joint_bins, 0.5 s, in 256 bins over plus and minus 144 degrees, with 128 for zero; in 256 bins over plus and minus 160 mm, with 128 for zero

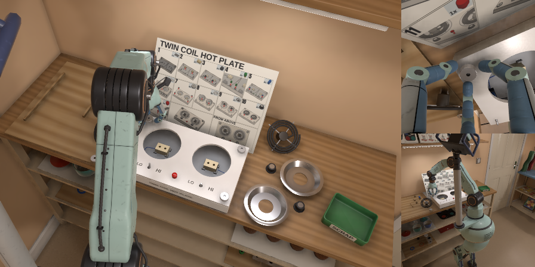R joints -19 30 90 -4 52 166, 500 178 77, 0 0 -100, -82 -58 0, 37, tips 0 -27 147, 23 14 147, -23 13 146. Torso joints 275. Base. Camera -177 -218 1030, 57 17 -80, 35 -94 5

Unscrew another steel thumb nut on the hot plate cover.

128 128 128 129 128 107 14 128 138 125 117 121 123 139 122 124 128 128 128 128
